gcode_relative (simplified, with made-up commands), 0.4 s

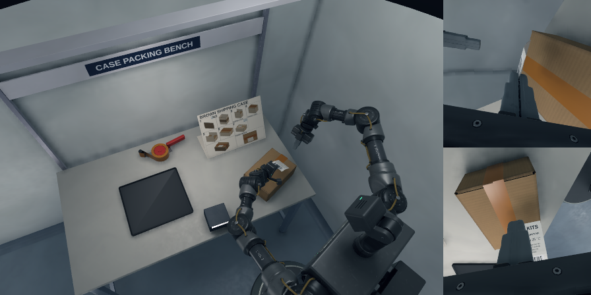R 565 -425 250, -2 34 -94, -100 -5 0, 0. L 555 -258 235, 5 -86 -50, -3 50 -86, 0. Base. Camera 173 530 1649, 40 -39 -83, -68 -73 2

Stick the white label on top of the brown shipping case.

T1 G91 G1 X-0.5 Y-0.6 Z0.3 A0.0 B0.0 C0.0 S0.2
T2 G91 G1 X0.0 Y0.0 Z0.0 A0.0 B0.0 C0.0 S0.0
